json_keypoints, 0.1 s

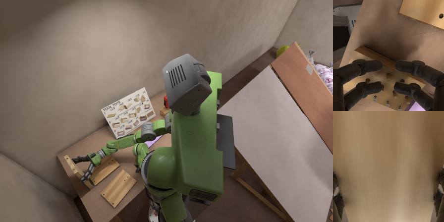R 631 141 183, 51 86 3, -86 51 0, 126, tips 17 -76 144, 18 76 144, -18 76 145, -18 -76 145. L 266 -28 61, 0 0 -100, 99 -11 0, 16, tips 18 16 131, 18 -16 130, -18 -16 131, -18 16 130. Base. Camera 42 391 1158, 13 -66 -74, -97 -23 3
{"right": {"points": [569.7, 38.3, 180.0, 693.8, 104.1, 183.4, 568.2, 178.7, 183.6], "thumb": [17.3, -76.0, 144.4], "index": [18.4, 76.5, 144.2], "middle": [-18.4, 76.2, 144.5], "ring": [-18.4, -75.9, 144.6]}, "left": {"points": [266.5, -28.0, 180.8, 283.9, -30.0, 60.8, 247.9, -26.1, 60.9], "thumb": [18.4, 16.0, 130.7], "index": [18.4, -16.2, 130.3], "middle": [-18.4, -16.2, 130.5], "ring": [-18.4, 16.4, 130.4]}, "base": [0.0, 0.0, 0.000]}

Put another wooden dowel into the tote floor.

{"right": {"points": [569.7, 38.0, 178.5, 691.6, 105.1, 181.7, 570.3, 177.2, 181.9], "thumb": [17.0, -54.1, 150.4], "index": [19.4, 46.0, 151.2], "middle": [-17.4, 34.1, 152.5], "ring": [-17.4, -35.2, 152.4]}, "left": {"points": [265.3, -27.4, 167.4, 283.5, -29.3, 47.5, 247.7, -25.4, 47.4], "index": [18.4, -16.3, 130.2], "middle": [-18.4, -16.4, 130.7], "ring": [-18.4, 16.2, 130.3]}, "base": [0.1, 0.0, 0.000]}
